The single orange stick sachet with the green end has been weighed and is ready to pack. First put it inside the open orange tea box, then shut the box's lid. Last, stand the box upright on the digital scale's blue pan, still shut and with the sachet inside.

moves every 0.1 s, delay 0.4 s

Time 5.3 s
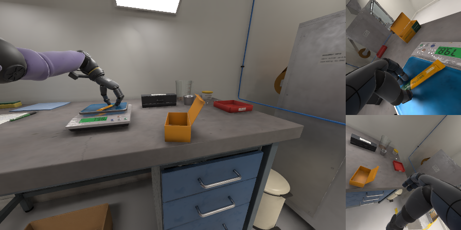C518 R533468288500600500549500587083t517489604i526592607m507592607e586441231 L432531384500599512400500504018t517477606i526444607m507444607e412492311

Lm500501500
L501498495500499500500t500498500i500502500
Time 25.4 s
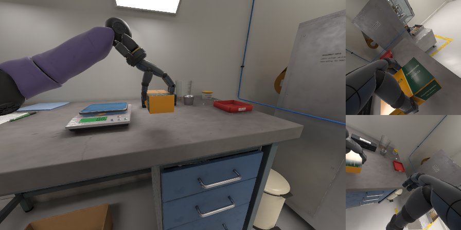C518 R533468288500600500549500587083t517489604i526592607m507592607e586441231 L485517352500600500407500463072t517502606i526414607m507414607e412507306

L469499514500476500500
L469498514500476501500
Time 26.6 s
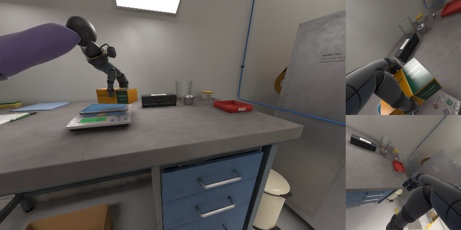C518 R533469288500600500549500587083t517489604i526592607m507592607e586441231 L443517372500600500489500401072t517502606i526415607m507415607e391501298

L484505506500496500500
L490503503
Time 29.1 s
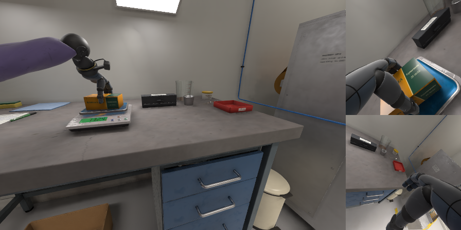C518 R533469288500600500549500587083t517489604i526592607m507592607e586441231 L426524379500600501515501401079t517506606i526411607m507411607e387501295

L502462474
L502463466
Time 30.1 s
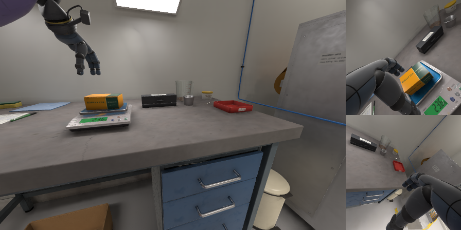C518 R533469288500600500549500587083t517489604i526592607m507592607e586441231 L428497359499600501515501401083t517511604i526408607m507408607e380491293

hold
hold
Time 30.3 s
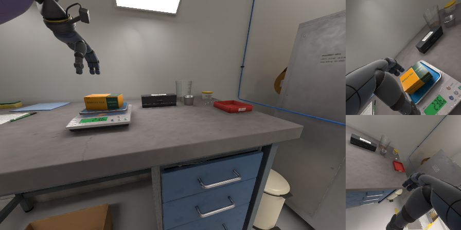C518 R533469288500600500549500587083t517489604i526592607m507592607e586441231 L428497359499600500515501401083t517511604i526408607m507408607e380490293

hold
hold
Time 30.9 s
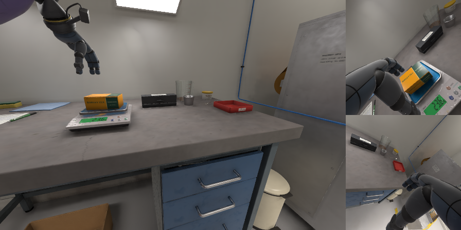C518 R533469288500600500549500587083t517489604i526592607m507592607e586441231 L428497359499600500515500401083t517511604i526408607m507408607e380490293

hold
hold
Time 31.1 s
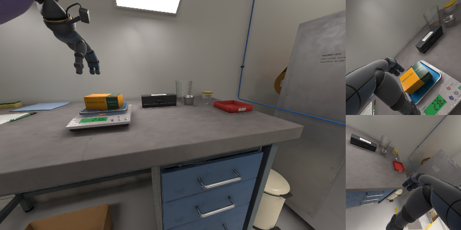C518 R533469288500600500549500587083t517489604i526592607m507592607e586441231 L428497359499600500515500401083t517511604i526408607m507408607e380490293

done
